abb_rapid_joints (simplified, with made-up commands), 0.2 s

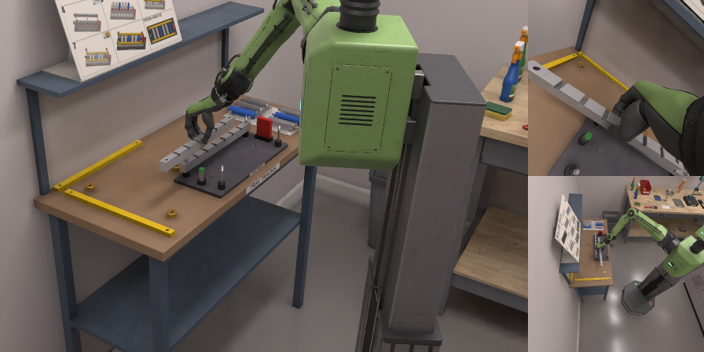R joints -57 96 87 -11 117, 373 -585 140, 0 0 -100, 91 -42 0, 15, tips 14 32 124, 21 61 125, 4 62 125, -13 61 121. Torso joints 895. Base. Camera 188 1082 964, 0 -87 -49, -100 -3 5
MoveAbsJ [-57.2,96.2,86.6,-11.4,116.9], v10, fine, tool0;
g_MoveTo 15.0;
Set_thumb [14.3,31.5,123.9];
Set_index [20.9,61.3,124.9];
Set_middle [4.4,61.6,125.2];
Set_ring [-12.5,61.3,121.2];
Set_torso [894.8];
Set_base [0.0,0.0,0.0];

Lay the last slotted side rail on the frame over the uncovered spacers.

MoveAbsJ [-57.1,96.2,86.5,-11.4,116.8], v150, fine, tool0;
g_MoveTo 0.0;
Set_thumb [13.5,49.9,117.2];
Set_index [20.4,51.0,121.6];
Set_middle [4.0,55.9,123.4];
Set_ring [-12.3,59.7,120.4];
Set_base [-25.5,0.0,0.3];
